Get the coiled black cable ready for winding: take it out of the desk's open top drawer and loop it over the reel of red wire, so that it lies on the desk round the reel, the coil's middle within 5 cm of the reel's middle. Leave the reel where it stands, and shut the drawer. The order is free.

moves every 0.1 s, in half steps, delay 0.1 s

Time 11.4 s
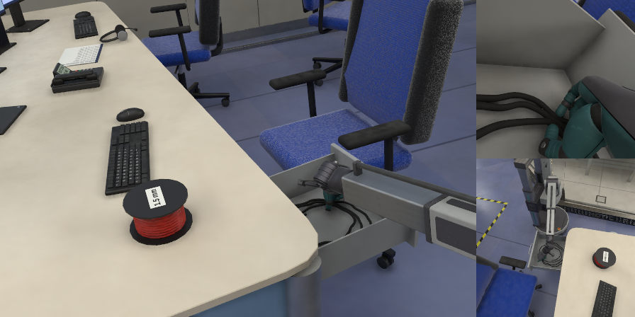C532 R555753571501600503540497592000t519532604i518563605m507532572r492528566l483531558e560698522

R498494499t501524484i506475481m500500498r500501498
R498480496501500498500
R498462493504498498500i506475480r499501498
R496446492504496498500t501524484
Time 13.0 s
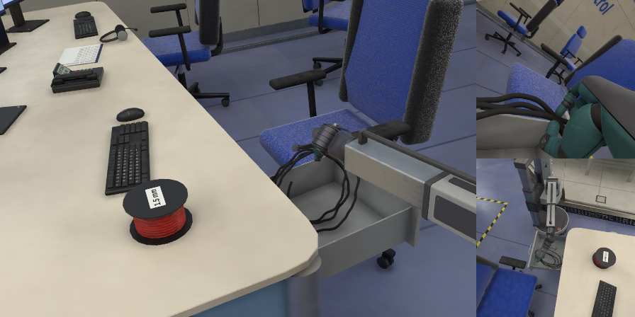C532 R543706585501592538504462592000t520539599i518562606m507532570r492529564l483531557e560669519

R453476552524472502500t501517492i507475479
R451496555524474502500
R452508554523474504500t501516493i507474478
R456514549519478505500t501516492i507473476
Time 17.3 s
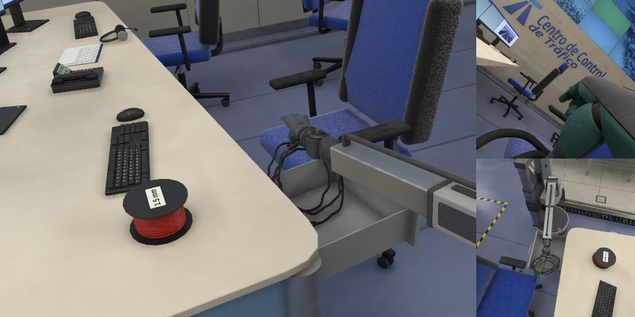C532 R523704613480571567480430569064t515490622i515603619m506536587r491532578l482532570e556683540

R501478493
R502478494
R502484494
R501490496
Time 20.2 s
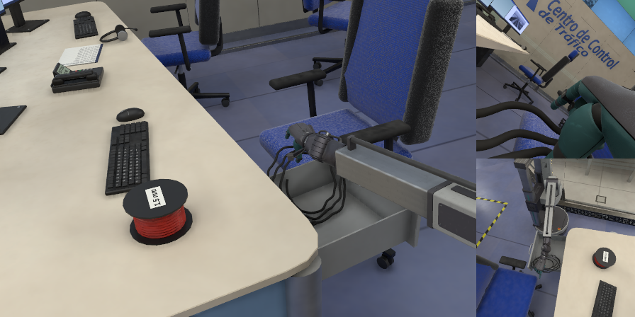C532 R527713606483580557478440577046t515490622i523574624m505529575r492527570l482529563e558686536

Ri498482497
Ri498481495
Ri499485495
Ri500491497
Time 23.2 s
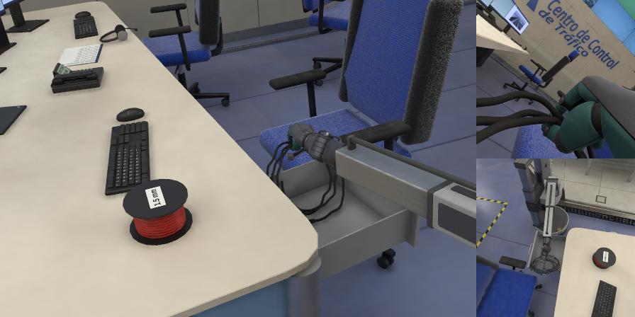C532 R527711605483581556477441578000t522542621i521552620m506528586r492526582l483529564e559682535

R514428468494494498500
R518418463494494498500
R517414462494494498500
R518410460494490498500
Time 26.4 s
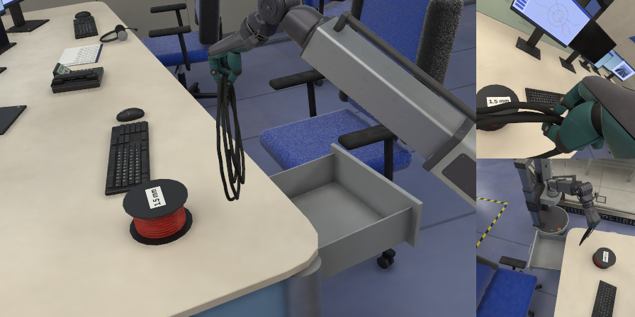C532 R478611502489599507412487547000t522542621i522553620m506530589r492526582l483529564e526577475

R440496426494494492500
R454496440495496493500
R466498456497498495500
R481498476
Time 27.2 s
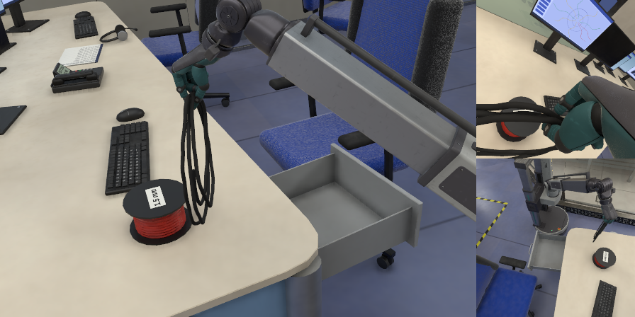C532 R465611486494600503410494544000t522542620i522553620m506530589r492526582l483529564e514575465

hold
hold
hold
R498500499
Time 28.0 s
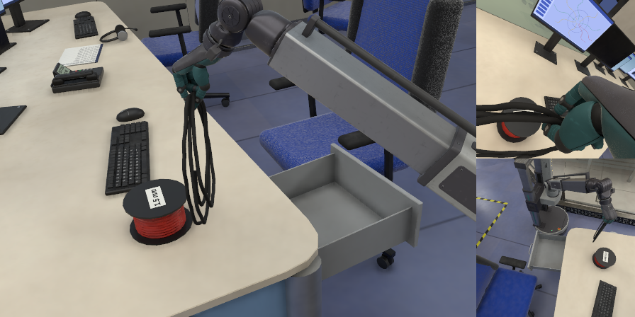C532 R465611486494600502410493543000t522542620i522553620m506530589r492526582l483529564e514575466

hold
hold
hold
hold
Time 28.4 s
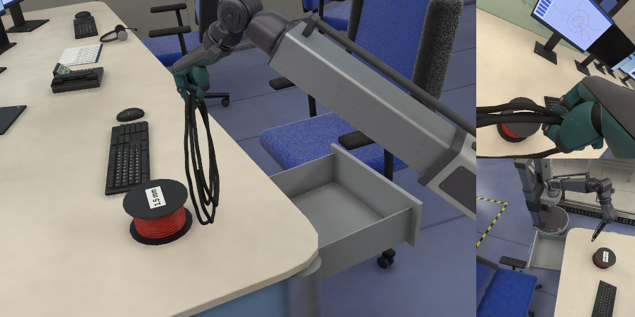C532 R465611486494600502410493543000t522542620i522553620m506530589r492526582l483529564e514575466

hold
hold
hold
R497498500500502500500
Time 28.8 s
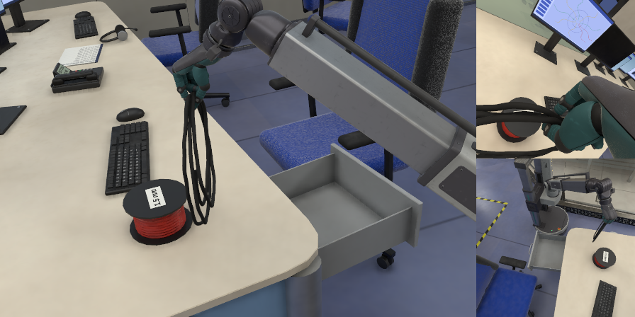C532 R465611486494600502410493543000t522542620i522553620m506530589r492526582l483529564e514575466

R484498510505504507500
R468500520511508517500
R457502529516510524500
R453502531518510528500
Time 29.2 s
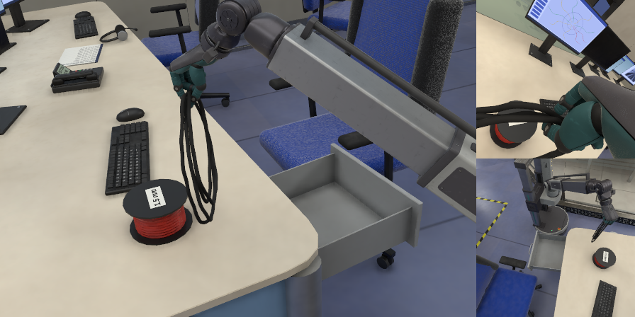C532 R461611489486599508413484546000t522542620i522553620m506530590r492526582l483529564e513579465

R450502531518512528500
R450502531518512528500
R450502531520512530500
R452502530520512530500
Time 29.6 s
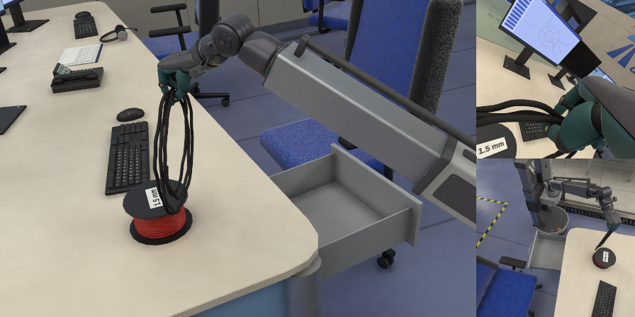C532 R450611497469592523422461549000t522542620i522553620m506530590r492526582l483529564e509588465

R450504531520512530500
R449504533520512530500
R449504533520512530500
R450506531518512528500
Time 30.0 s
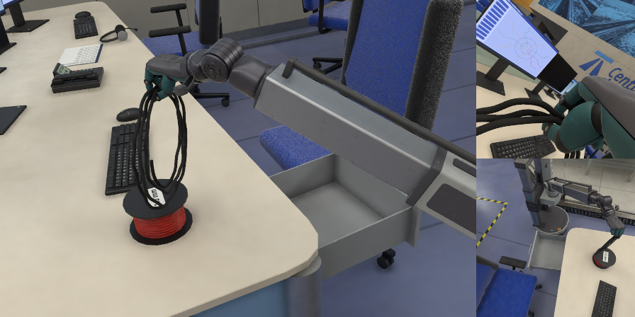C532 R439612505453580538437440549000t522542620i522553620m506530590r492526582l483529564e502599465

R457514526516510524500
R464526522513506519500
R474540512508504512500
R484550507
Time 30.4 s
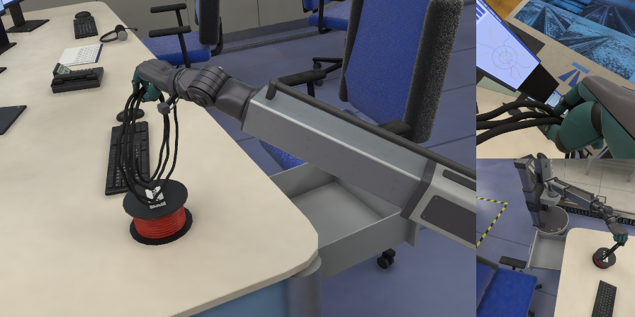C532 R430616511444567549450426545000t522543620i522553620m506530591r492526582l483529564e496611467

R489554504
R491552505
R490550502
R493542502
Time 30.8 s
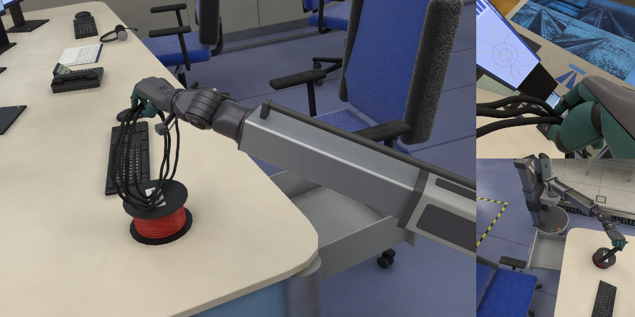C532 R428627513444566549451425545000t522543620i522554620m506530591r492526582l483529564e494622468

R494526500
hold
hold
hold
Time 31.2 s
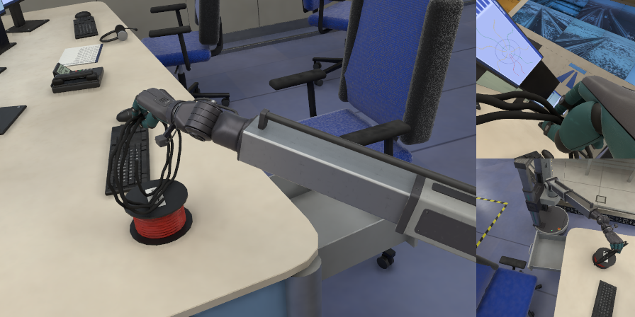C532 R427632513444566549451425545000t522543620i522554620m506530591r492526582l483529564e493624468

R517504486500498500500
R539508472498498499500
R551510464498498499500
R551512461498496496500
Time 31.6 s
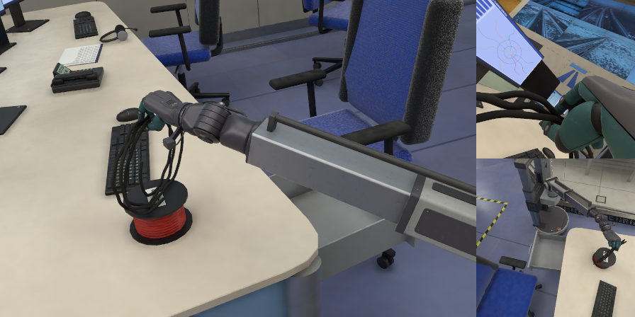C532 R434633508444567548450426544000t522543620i522554620m506530591r492526582l483529564e500626464

R551514461498496496500
R551518461498496496500
R552528463497496495500
R552536463495496493500
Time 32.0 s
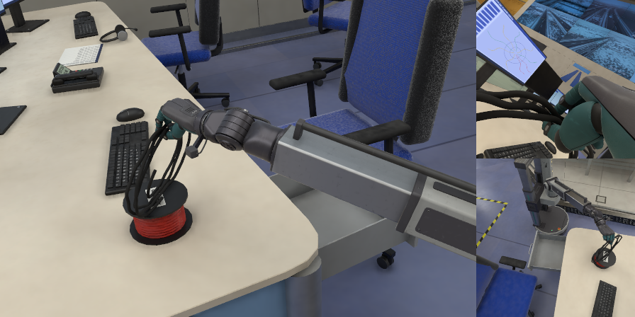C532 R445637500444569546447428544000t522543620i522554620m506530591r492526582l483529564e512628458

R549546463494496492500
R544554466494496492500
R530564473495498493500
R518572481495498493500
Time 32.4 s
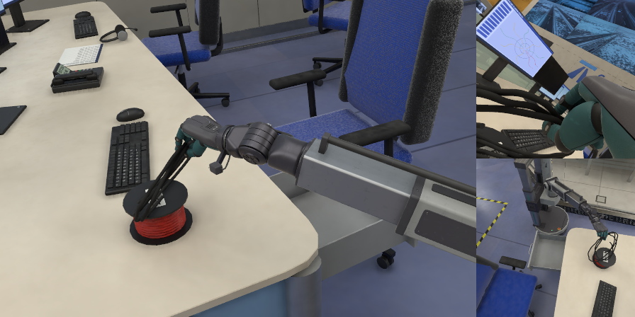C532 R455648493446573542442432545000t522543620i522554620m506530590r492526582l483529564e523635452

R505580488
R495580496495500496500
R479570500
R466556506
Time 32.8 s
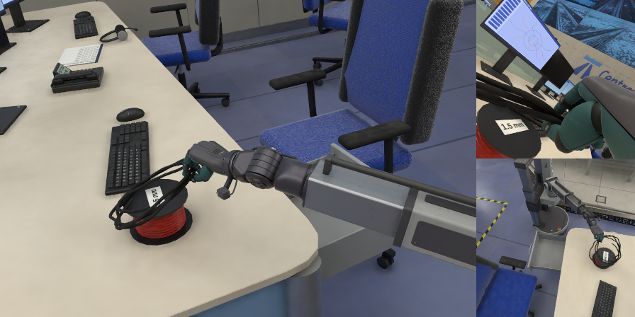C532 R455664492448575540441434547000t522543620i522555621m506530590r492526582l483529564e522647451

R454542511
R449530514
R446524515500500497500
R446520515
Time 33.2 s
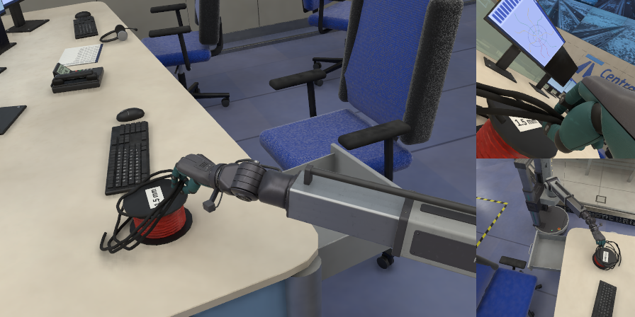C532 R445672495448576540440435547000t522543620i522554621m506530590r492526582l483529564e512653455

R449518514
R456516512
R474510507
hold
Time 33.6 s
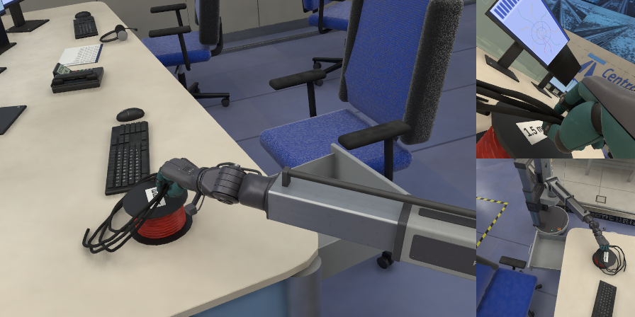C532 R436675498449576540440435547000t522543620i522554621m506530591r492526582l483529564e503655458

hold
hold
hold
R510502513499500502500
R522502526
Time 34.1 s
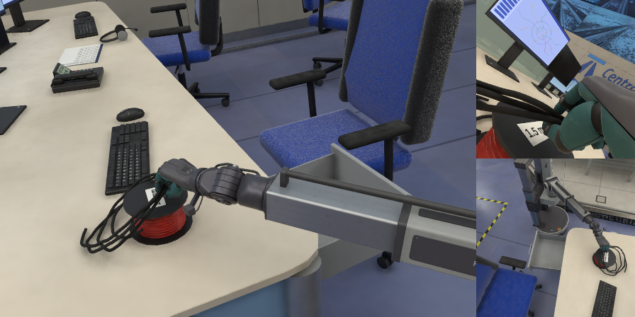C532 R436675498449576540440435547000t522543620i522554621m506530591r492526582l483529564e504656459

R531504531502500501500
R535504530502500501500
R537504521502500501500
R539504509502500501500
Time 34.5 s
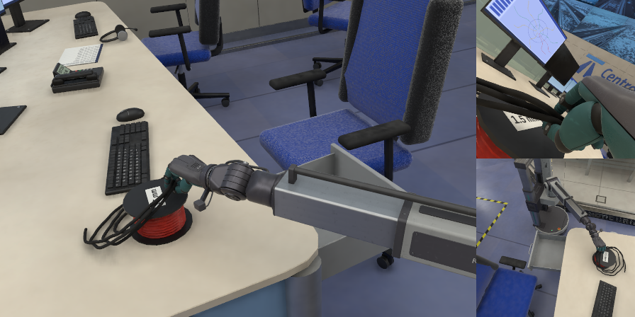C532 R443676504447575540441434546000t522544620i522555621m506530591r492526582l483529564e511657463

R540504499
R538504492
R536506488502500501500
R536506486
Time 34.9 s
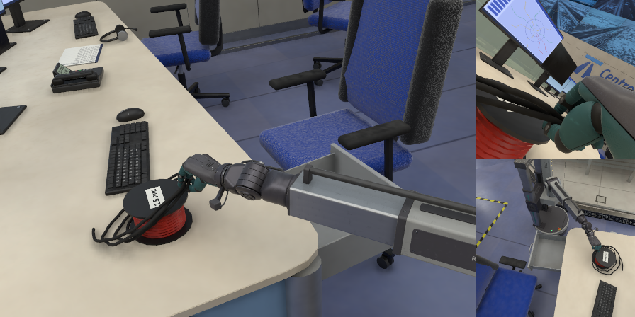C532 R451677504447574540441433546000t522544620i522555621m506530591r492526582l483529564e519659462

R533506486
R530504486
R518502491
R508500496
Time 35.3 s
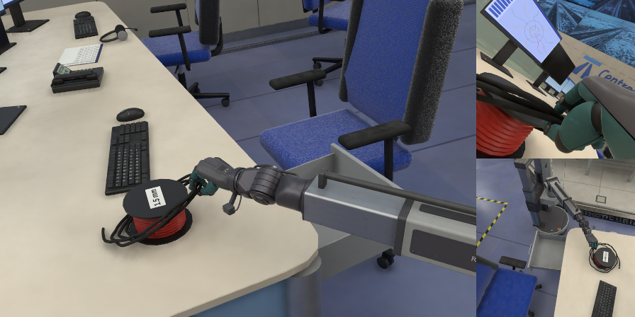C532 R458678502446574541442433545000t522544620i522555621m506530591r492526582l483529564e525660460

hold
hold
R504514495
R508532494
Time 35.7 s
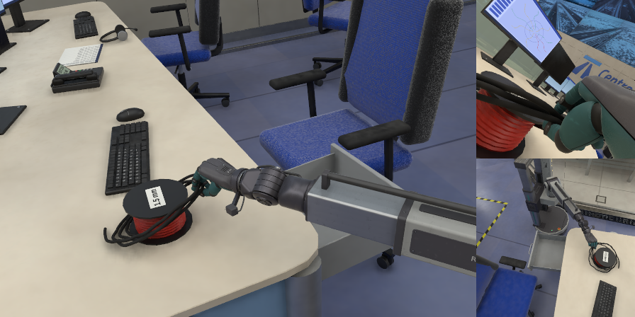C532 R458679502446574541441433545000t522544620i522555621m506530591r492526582l483529564e526661459

R509540492
R508540494
R507540495498502499500
R504536495497502497500
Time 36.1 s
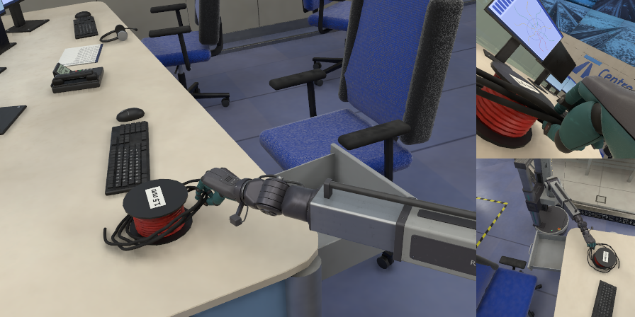C532 R460688501446574541442433545000t522544620i522555621m506530591r492526582l483529564e527669458

R501530496498500496500
R500524497
R500522497498500499500
R500520497497500497500
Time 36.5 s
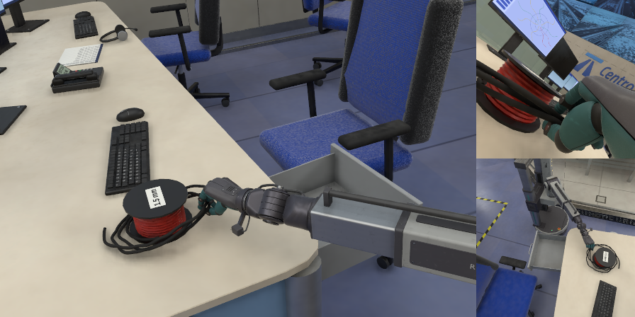C532 R460694500448575540441434546000t522544620i522555621m506530591r492526582l483529564e527673458

R500512497
R500504500
hold
hold
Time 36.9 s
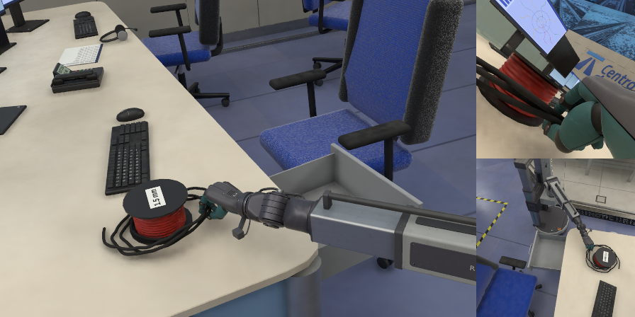C532 R461696500448576539440435547000t522544620i522555621m506530591r492526582l483529564e527674459

Rt498492502i499505501
Rt497475502i499510501
Rt495462503i499510501
Ri500513501
Rt498483499i500510501
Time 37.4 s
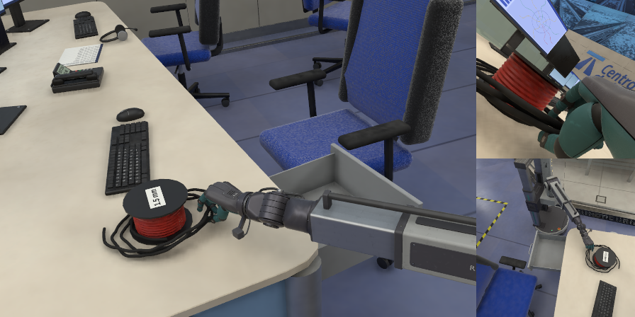C532 R461696500448576539440435547019t518514623i521565622m506531592r492526582l483529564e527674459

Rt500495499i500507501
Rt495499498
Rt492501497
Rt491502497
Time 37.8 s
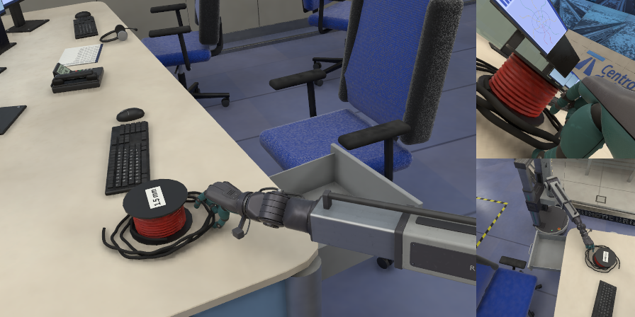C532 R460696500448576539440435547032t515505622i521574623m506531592r492526582l483529564e527674459

Rt500500501
Rt506499502
Rt507499502
hold
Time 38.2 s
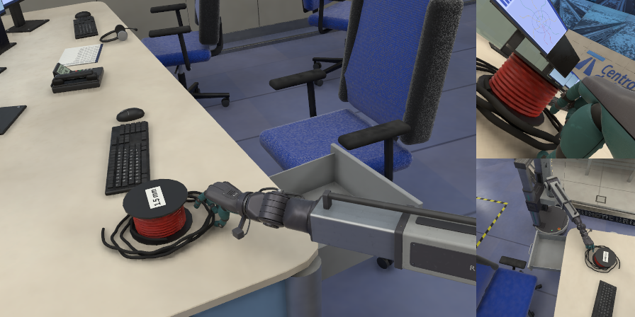C532 R461696500448576539440435547032t514505622i521574623m506531592r492526582l483529564e527674459

hold
R515498492495500493500t499505500i494511500m500505498r499504497l499503507
R530494486490498484500t499502499i495514499m500504497
R538490482485496480500t499498499i496515498m500504499r500504498
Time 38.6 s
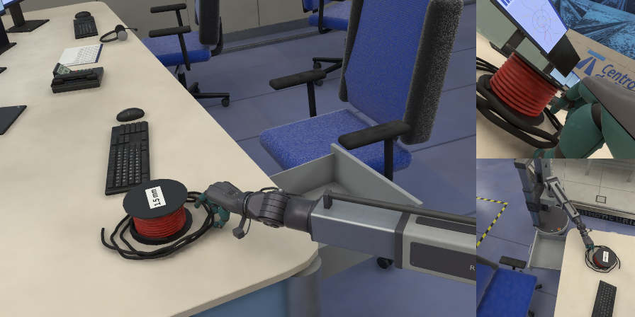C532 R463696499451579537438439549034t515508622i518580623m506533591r491528580l483531568e530670458

R539488481485496480500t500492500i499512498m500502498
R541480479487496481500t500489501i499510498m500501497
R544468479487494481500t501488500i500510497r500500499
R552454478487492481500t500490500i500509498
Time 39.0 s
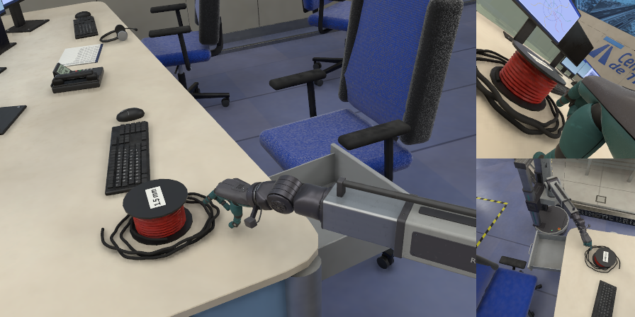C532 R472693495462588528429453552052t515499622i515596621m506536587r492531579l482532570e536660457

R561444480489492483500
R571448497489492485500t500497500r500500499
R579460514490490487500
R584480539495492491500
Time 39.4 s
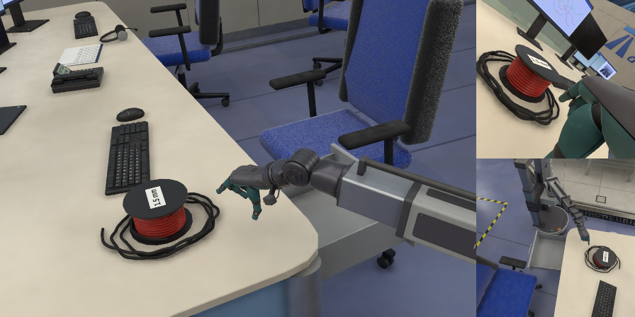C532 R487682493471594518421466551064t515490622i516603619m506536587r492531579l482532570e548647460

R586498559497492495500
R587510570498494496500
R589512572500494497500
R587512570500494497500
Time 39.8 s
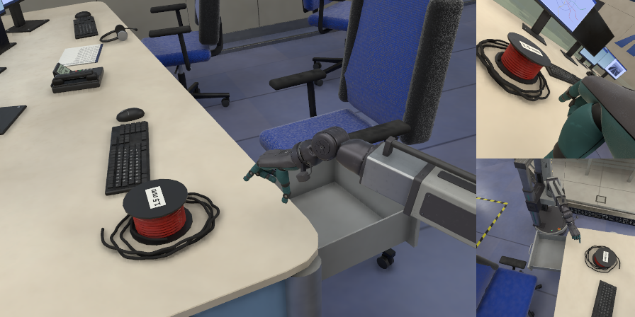C532 R505682505473595515417470547064t515490622i516603619m506536587r492531579l482532570e564647473

R587510570500494497500
R584510568500494497500
R588512569500492497500
R588512566498492499500
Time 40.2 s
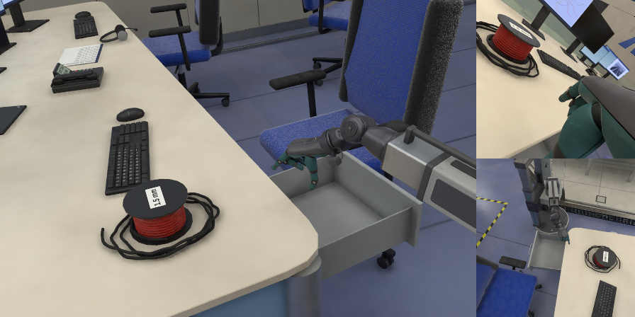C532 R524685520474596513414471543064t515490622i516603619m506536587r492531579l482532570e579648487

R589512565498494499500
R591512563500496497500
R592514561500494497500
R593514557500494497500
